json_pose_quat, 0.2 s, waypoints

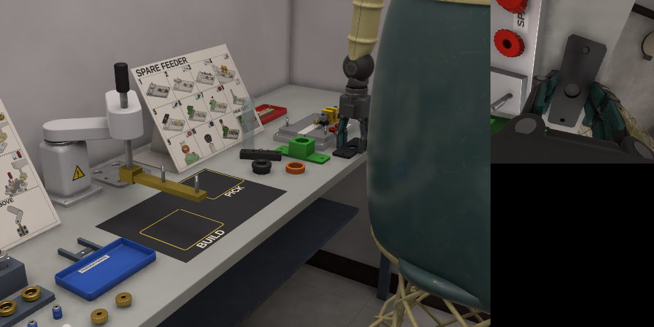R 438 -507 868, 0 0 -100, -100 4 0, 56. Base. Camera -132 960 1449, 50 -78 -38, -84 -54 0
{"arm": {"position": [0.438, -0.507, 0.868], "rotation": [0.002, -0.695, 0.719, 0.002], "gripper": 0.056}, "base": [0.000, 0.000, 0.000]}

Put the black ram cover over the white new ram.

{"arm": {"position": [0.440, -0.508, 0.888], "rotation": [0.002, -0.704, 0.710, 0.002], "gripper": 0.044}}
